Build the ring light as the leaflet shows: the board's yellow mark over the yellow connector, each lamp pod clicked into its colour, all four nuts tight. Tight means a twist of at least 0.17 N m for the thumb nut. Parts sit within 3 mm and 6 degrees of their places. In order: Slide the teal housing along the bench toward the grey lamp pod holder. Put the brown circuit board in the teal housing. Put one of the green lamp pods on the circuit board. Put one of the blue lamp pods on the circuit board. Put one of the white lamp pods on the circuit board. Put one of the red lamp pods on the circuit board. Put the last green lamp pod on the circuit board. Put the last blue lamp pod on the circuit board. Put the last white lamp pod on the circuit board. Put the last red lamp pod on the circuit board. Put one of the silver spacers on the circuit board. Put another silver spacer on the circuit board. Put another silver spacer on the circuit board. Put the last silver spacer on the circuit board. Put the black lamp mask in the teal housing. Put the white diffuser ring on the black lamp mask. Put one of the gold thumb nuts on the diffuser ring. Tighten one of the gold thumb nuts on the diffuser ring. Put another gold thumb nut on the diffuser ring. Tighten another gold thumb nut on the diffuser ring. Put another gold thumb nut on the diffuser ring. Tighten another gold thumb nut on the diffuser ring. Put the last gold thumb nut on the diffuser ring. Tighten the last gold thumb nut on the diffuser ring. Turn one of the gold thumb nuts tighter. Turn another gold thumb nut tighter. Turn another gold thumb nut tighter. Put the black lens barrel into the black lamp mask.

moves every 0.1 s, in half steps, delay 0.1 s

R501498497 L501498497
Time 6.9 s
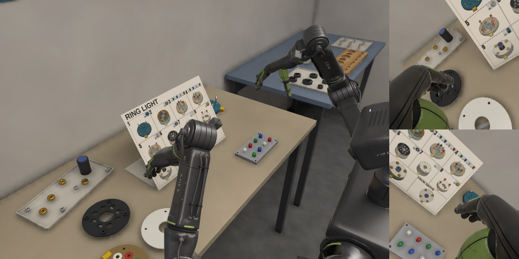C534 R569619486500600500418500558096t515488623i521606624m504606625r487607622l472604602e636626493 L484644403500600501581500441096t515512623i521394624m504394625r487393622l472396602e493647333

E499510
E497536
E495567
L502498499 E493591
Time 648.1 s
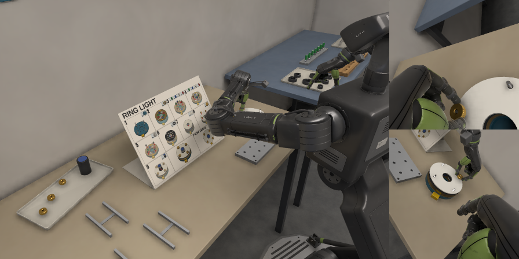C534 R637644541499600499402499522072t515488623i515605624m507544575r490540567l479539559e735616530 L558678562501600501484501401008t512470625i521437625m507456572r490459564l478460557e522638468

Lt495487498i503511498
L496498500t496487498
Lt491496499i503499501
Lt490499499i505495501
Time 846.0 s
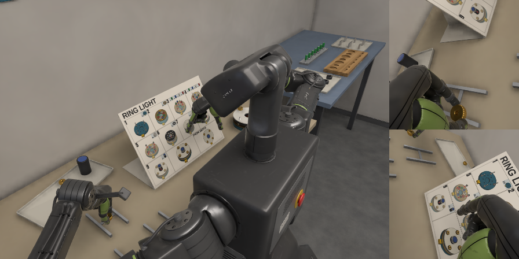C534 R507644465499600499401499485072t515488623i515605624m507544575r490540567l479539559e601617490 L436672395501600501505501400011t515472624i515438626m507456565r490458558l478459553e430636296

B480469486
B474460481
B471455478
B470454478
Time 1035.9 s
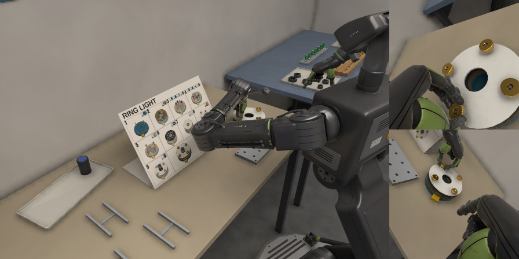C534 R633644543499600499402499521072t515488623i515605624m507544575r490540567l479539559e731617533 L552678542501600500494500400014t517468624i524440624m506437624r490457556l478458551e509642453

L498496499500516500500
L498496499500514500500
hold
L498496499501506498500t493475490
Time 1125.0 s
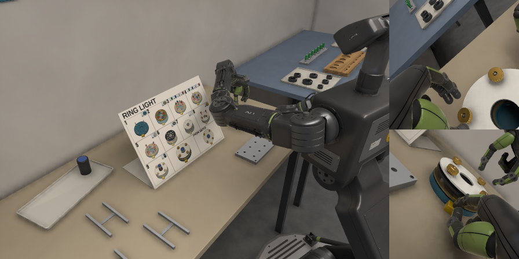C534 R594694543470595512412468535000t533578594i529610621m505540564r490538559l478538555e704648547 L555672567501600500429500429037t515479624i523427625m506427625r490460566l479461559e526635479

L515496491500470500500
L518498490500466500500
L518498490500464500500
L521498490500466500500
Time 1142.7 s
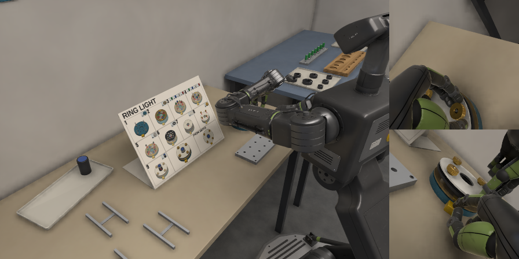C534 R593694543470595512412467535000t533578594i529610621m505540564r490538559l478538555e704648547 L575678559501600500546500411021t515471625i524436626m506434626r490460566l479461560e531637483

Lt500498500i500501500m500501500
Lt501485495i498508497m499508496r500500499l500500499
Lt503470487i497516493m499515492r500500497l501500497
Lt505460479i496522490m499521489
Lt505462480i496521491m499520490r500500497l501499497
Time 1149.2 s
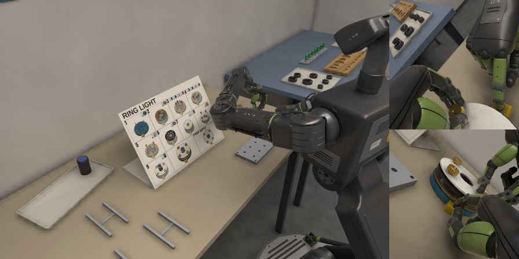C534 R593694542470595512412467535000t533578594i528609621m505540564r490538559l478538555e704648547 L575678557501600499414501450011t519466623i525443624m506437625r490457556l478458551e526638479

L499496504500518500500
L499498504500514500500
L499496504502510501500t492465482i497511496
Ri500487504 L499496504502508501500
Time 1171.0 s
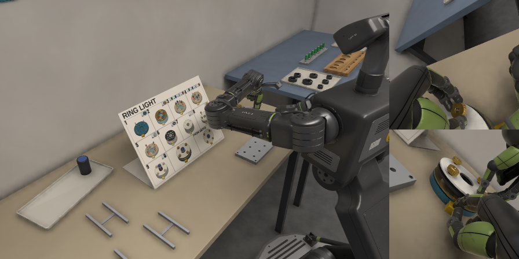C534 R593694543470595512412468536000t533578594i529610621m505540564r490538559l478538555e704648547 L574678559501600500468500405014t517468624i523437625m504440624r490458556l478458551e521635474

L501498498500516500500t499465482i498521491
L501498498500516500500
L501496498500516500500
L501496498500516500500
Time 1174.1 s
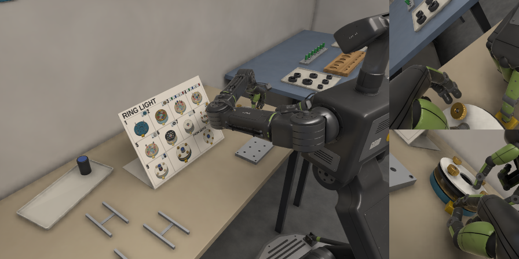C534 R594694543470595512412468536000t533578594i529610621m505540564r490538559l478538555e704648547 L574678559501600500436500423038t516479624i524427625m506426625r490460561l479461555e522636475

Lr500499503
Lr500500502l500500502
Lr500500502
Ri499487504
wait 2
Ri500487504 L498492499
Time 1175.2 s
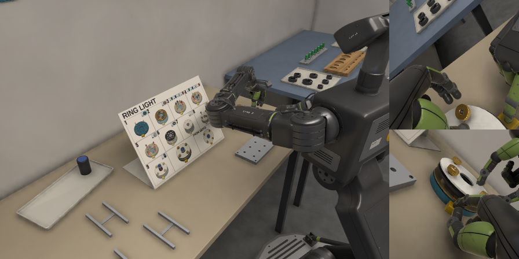C534 R593694543470595512412467535000t533578594i529610621m505540564r490538559l478538555e704648547 L574674559501600500436500423037t515479625i523428625m506427625r490460566l479461559e522634476

L497484491501486498500
R501514496 L494492487500476500500
L493496481500468500500
R503512495 L493498478500466500500
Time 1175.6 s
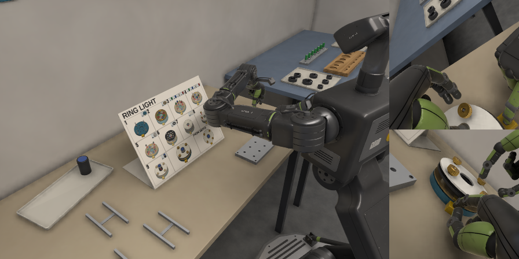C534 R593694543470595513412467535000t533578594i529610621m505540564r490538559l478538555e704648547 L573671557501600500447500415037t515479625i523428625m506427625r490460566l479461559e520632474

L491498477500464500500
L491498477500464500500e487490487
L493498478500464500500
L493498478500464500500
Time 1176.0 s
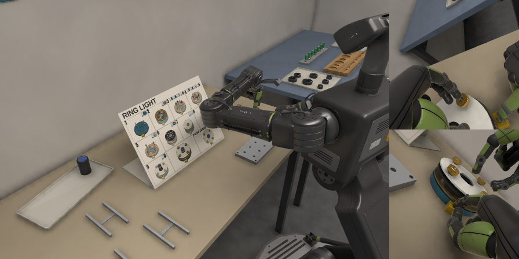C534 R593694543470595512412467536000t533578594i529610621m505540564r490538559l478538555e704648547 L571671553501600500472501404037t515479625i523428625m506427625r490460566l479461559e516631470

L491498477500464500500
Ri500486503 L491498477500464500500
L491498480500464500500
L491500480498464499500
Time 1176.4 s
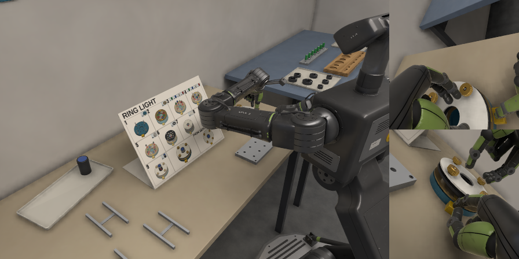C534 R593694543470595512412468536000t533578594i529610621m505540564r490538559l478538555e704648547 L570671549501600501499501400037t515479625i523428625m506427625r490460566l479461559e515631468

L493500478498464499500
R503514495i499486504 L494498477499464502500
L493498478499464502500e506494509
Ri499485504 L494498480500464500500
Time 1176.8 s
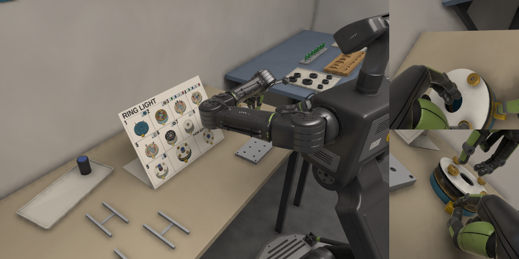C534 R593694543470595513412468536000t533578594i529610621m505540564r490538559l478538555e704648547 L568671544501600501527501404037t515479625i523428625m506427625r490460566l479461559e515631469

L494498480500466500500
L495502482500472500500
L496502488499478502500
Ri499485505 L497504491499486502500
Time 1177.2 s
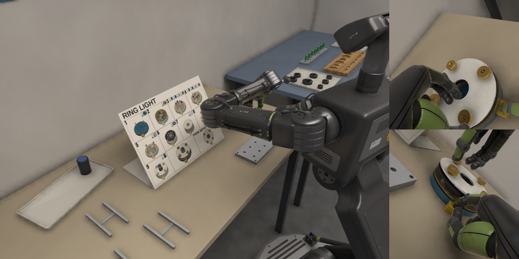C534 R593694543470595512412467535000t533578594i529610621m505540564r490538559l478538555e704648547 L566672541501600501549501413037t515479625i523428625m506427625r490460566l479461559e517631471

Ri499484505 L498508492500492500500
Ri499485505 L499512494
R502514497 L498514496
Ri500485504 L498516496
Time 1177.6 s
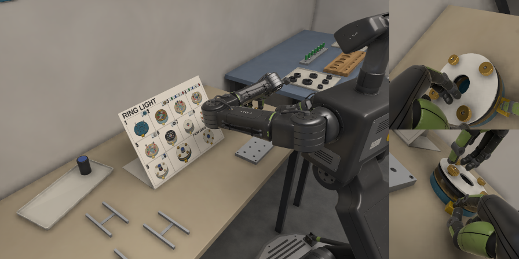C534 R593694543470594513412467535000t533578594i528610622m505540564r490538559l478538555e704648547 L566674540500600501554501416037t515479625i523428625m506427625r490460566l479461559e518632471

L499516497
Ri500486504 L500514500
R503514495 L501512498
L499508497
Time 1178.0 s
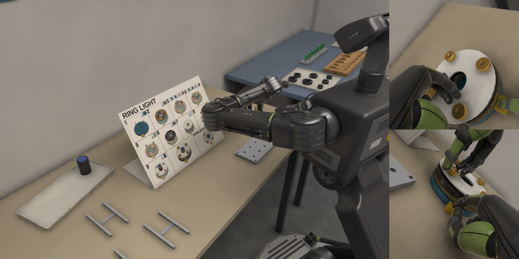C534 R593694543470594513412467535000t533578594i529609622m505540564r490538559l478538555e704648547 L566678540500600501554501416037t515479625i523428625m506427625r490460566l479461559e518635471

L499502497
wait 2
L500496500t500495500i500504500m500504500
hold
Ri500487503 Lt500495500i500504500m500504500
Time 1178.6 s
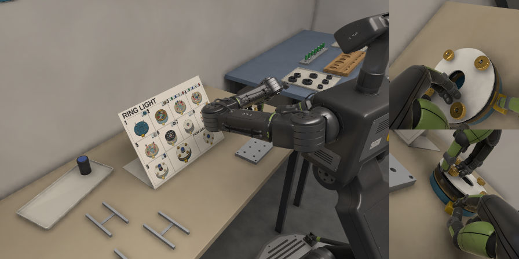C534 R593694543470594513412467535000t533578594i529609622m505540564r490538559l478538555e704648547 L566678540500600501553501415035t515478625i523429625m506428625r490460566l479461559e518635471

Lt500495500i500504500m500504500
Lt499496500i500504500m500504500
Lt499495500i500504500m501504500
Ri499487504 Lt500496500i500504500m501504500
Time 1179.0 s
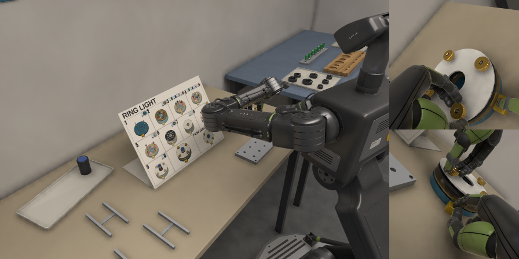C534 R593694543470595512412467535000t533578594i529610621m505540564r490538559l478538555e704648547 L566678540500600501553501415023t515472625i523434625m506434625r490460566l479461559e518635471

Lt500500499i500504500m500504500
Lt501491498i500503499m500503499
Lt502475491i498510496m499510495r500500497l500500498
L499498497t505462482i497517493m499516491l501500497
Lt505460480i497518493m499518491r500500497
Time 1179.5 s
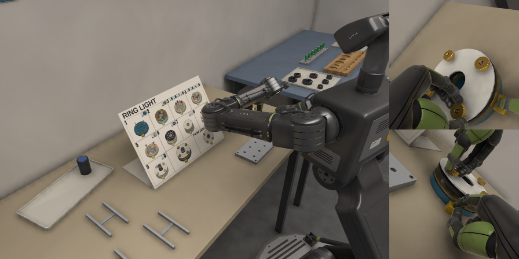C534 R593694543470595512412467535000t533578594i529610621m505540564r490538559l478538555e704648547 L566678540500600501553501415017t515469624i524437625m506436625r490460565l479461559e518635471

Li497519492r500500497l501499497
hold
Lr500500497l500500498
Lr500499497l500500498
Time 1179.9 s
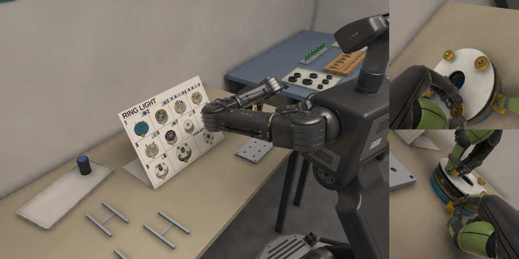C534 R593694543470595512412467535000t533578594i529610621m505540564r490538559l478538555e704648547 L566678540500600501553501415015t515467624i523438625m506437624r490460561l479460555e518635471

Ri500486504
Lr500499497l500499498
L498498499500506500500e495490497
L498498499500514500500
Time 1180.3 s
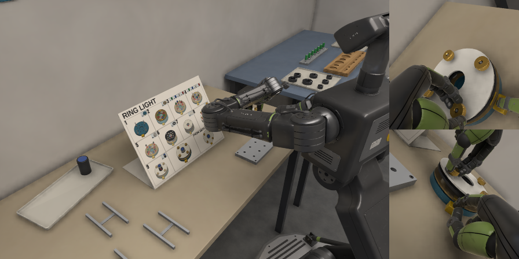C534 R593694543470595512412467535000t533578594i529610621m505540564r490538559l478538555e704648547 L566678540500600501553500415015t515468624i523438625m506437624r490459558l479460552e518635471

L498498499500518500500i498519493r500499499l500499499
L498498499500518500500
L498498499500516500500
L500498500500516500500
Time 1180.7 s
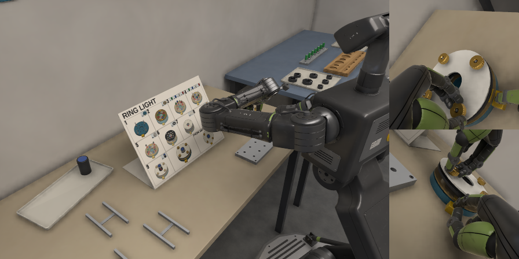C534 R593694543470595513412467536000t533578594i529610621m505540564r490538559l478538555e704648547 L566678540500600501542500409015t515467624i524438625m506437624r490458557l478458551e516634468

L498498499500518500500
L498498499502518501500
L498498499500518500500
L497498501501518498500
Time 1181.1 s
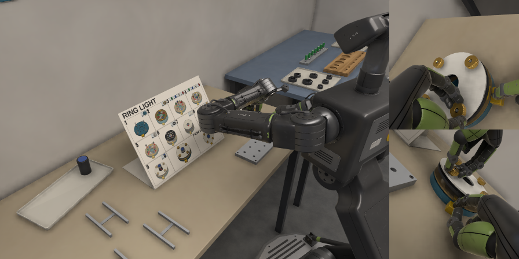C534 R593694543470595513412467536000t533578594i529610621m505540564r490538559l478538555e704648547 L566678540500600501530501404015t515467624i524438625m506437624r490458557l478458551e514634466

L497498501501516498500
L498498499500516500500
Ri500486505 L498496499500518500500
L498496499502518501500
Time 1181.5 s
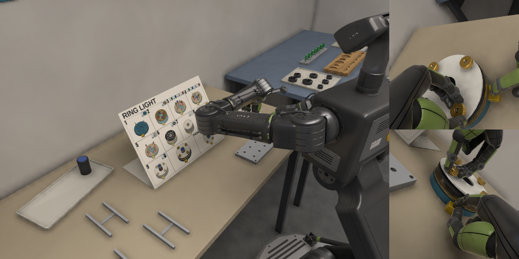C534 R593694543470595513412467536000t533578594i529610621m505540564r490538559l478538555e704648547 L566678539501600500517500401015t516467624i524438625m506437624r490458556l478458551e512633463

L500496500502516501500
L499496502500516500500
Ri500486504 L499496502500518500500
Ri500486504 L500496500500518500500
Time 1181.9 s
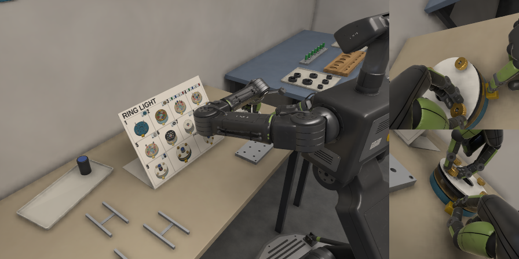C534 R593693543470594513412467535000t533578594i529609622m505540564r490538559l478538555e704648547 L566678539501600500504500400015t516468624i524438625m506437624r490458556l478458551e511633461

R502512497 L500496500501516498500
Ri500486503 L498496499501516498500
R503514495 L500496500502518501500e494490494
R503514495i500487503 L500496500502518501500
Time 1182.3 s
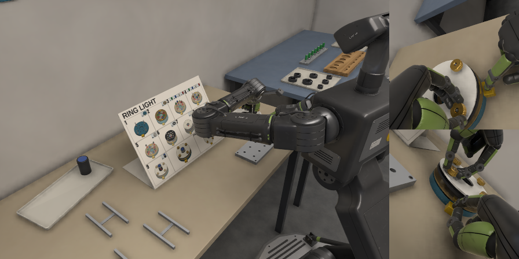C534 R593693543470595513412467536000t533578594i529609622m505540564r490538559l478538555e704648547 L566678539501600500491501400015t516467624i524438625m506437624r490458556l478458551e510633459

Ri500488503 L500496500500516500500
L500496500500516500500t503462481i496519492r500499499
L500496500500518500500
L499496502500518500500
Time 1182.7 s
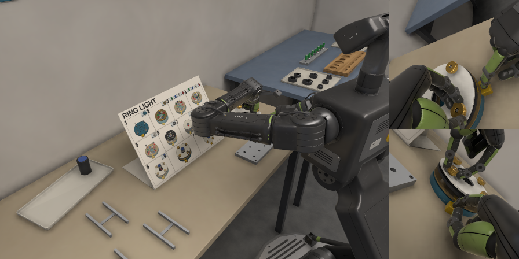C534 R593694543470595512412468536000t533578594i529609621m505540564r490538559l478538555e704648547 L566678539501600500478501402015t516467624i523438625m506437624r490457556l478458551e509631458

L500496500501516498500
L500496500501516498500
Ri500488504 L500496500500518500500
L500496500502518501500
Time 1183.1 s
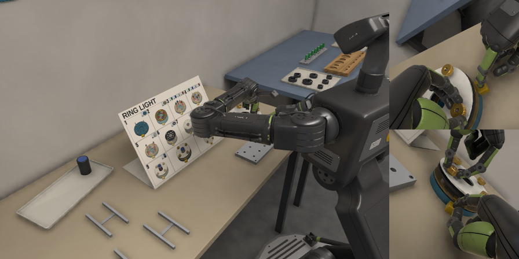C534 R593694543470595512412468536000t533578594i529610621m505540564r490538559l478538555e704648547 L566678539501600500466501406015t516468624i523438625m506437624r490457556l478458551e508631457

L500496500502518501500
L500498500500516500500
L500498500500516500500
L500498500501518498500
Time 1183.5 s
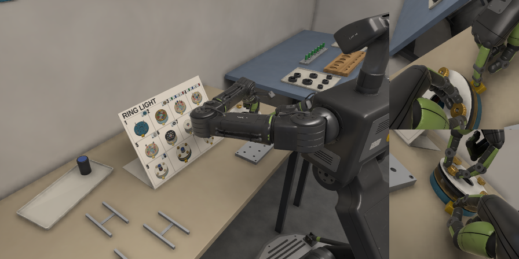C534 R593694543470595512412468536000t533578594i529610621m505540564r490538559l478538555e704648547 L566678539501600500454500411015t516468624i523438625m506438624r490457556l478458551e508631457

L500496500501518498500t501462481
L500496500500518500500
L500496500500518500500e501494506
L500496500500518500500
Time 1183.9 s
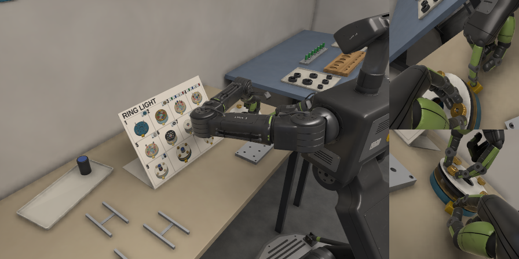C534 R593694543470595512412468536000t533578594i529610621m505540564r490538559l478538555e704648547 L566678539501600500443501418015t516468624i523438625m506438624r490457556l478458551e508632457

L500496500500518500500
L501496498500516500500
Ri499488503 L503498499500516500500
L502498501500518500500
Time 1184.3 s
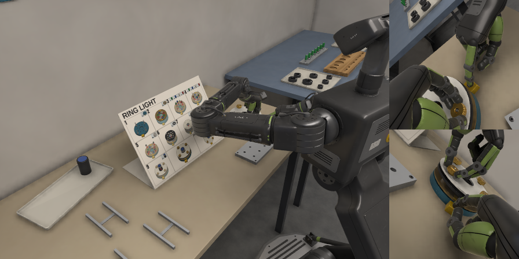C534 R593694543470595512412468536000t533578594i529610621m505540564r490538559l478538555e704649547 L565678539501600500433501426015t516467624i523437625m506438624r490457556l478458551e509631458

L502498501500518500500
L503496499500518500500
L501496498500518500500t499462481
R502514497 L501496498501518498500
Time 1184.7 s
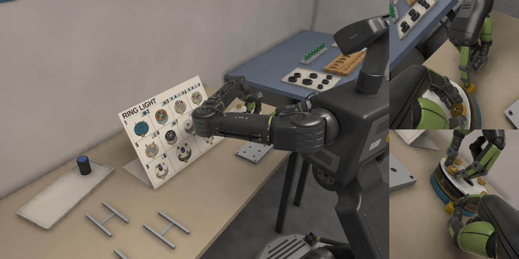C534 R593694543470595512412468536000t533578594i528610621m505540564r490538559l478538555e704649547 L565678539501600500424500435015t517468624i523437625m506438624r490457556l478458551e509632459

Ri500488504 L501496498501518498500
R505512496 L503496499500516500500
L503496499500512500500
R502512497
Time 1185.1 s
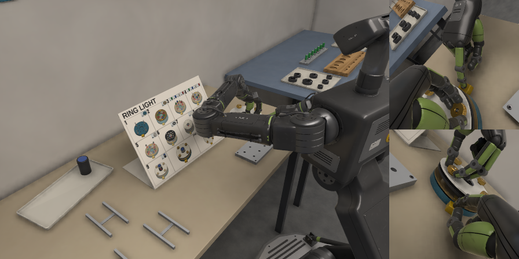C534 R593694543470595512412468535000t533578594i529610621m505540564r490538559l478538555e704649547 L565678539501600500417501444015t517468624i523437625m506438624r490457556l478458551e510633461

hold
Lt498463481
Lt498471487i499515494m500512494
Lt499490497i500505498m500504498
Lt500501500i500499500m500499500
Lt500503500i499497500m500497500
L501498498t499504500i499495500m500495500
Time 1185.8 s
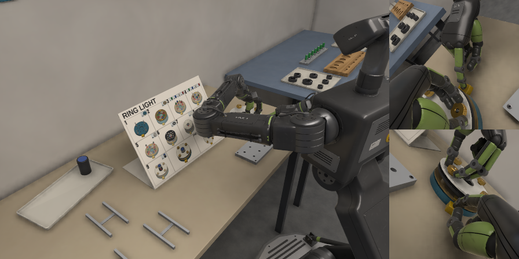C534 R593694543470595512412468535000t533578594i529610621m505540564r490538559l478538555e704649547 L565678539501600500416501445018t517469624i523436625m506437624r490457556l478458551e511634461

Lt498510499i500490500m500489500r500502504l500500503
Lt498511500i501493501m500493501r500501504l500501503
Lt498506500r500502507l501502506
Lt499501500l500501503
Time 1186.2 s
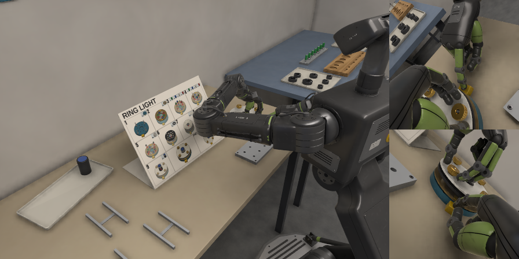C534 R593694543470595512412468535000t533578594i529610621m505540564r490538559l478538555e704649547 L566678539501600500416501446036t516479624i523428625m506428625r490458559l478459553e511634461

Lr499500503l500500503
Lr500500502l500500502
Lt500499500r500500502
hold
Lr500500501l500501501
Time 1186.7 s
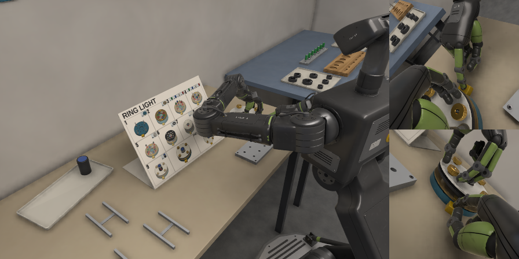C534 R593694543470595512412468535000t533578594i529610621m505540564r490538559l478538555e704649547 L566678539501600500416501446037t515479624i524427626m506428625r490459565l478460558e511634461

hold
hold
Lr500500501
Ri500487503
L498500499
hold
Ri500487504
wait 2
L499498497500496500500
L499498497500494500500
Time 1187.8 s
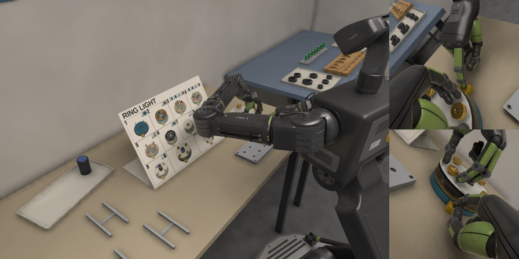C534 R593694543470595512412468536000t533578594i529610621m505540564r490538559l478538555e704649547 L565678539501600500416501446037t515479624i524427626m506428625r490459566l478461559e511634461

L499498497500488500500e496488495
L501498498500482500500
L499498497502478501500
Ri499488504 L499500497499472502500
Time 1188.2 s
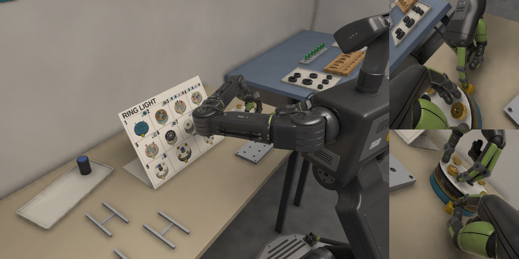C534 R593694543470595512412468536000t533578594i529609621m505540564r490538559l478538555e704648547 L565678539501600500421501438037t515479624i524427626m506428625r490459566l478461559e510632460

R503514495 L499498497500470500500
L501498498500470500500
L500498500500474500500
L498498499500480500500
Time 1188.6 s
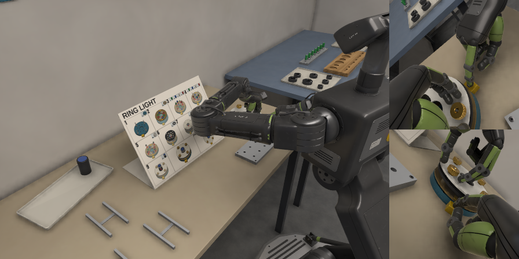C534 R593694543470595513412467535000t533578594i529610621m505540564r490538559l478538555e704648547 L566678539501600500437500423037t515479624i524427626m506428625r490459566l478461559e508631458

L499498497502488501500
L501498498502492501500
hold
hold
